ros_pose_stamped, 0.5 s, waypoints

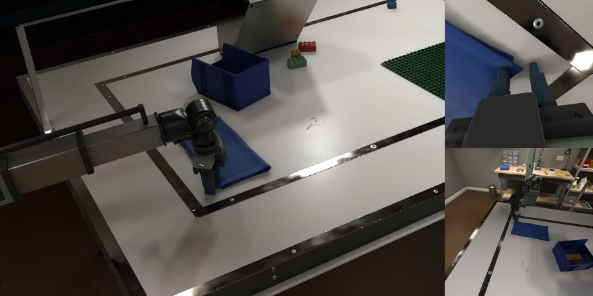R -93 -807 16, 6 -6 -100, -70 71 -9, 32. Camera -1333 -312 993, 77 -33 -54, -44 -89 -9
pose: {position: {x: -0.0933, y: -0.8066, z: 0.0156}, orientation: {x: -0.382, y: 0.923, z: -0.041, w: 0.016}}
gripper: {position: 0.0325}

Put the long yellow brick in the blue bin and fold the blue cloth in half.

pose: {position: {x: -0.0930, y: -0.8060, z: 0.0142}, orientation: {x: -0.382, y: 0.923, z: -0.040, w: 0.016}}
gripper: {position: 0.0226}
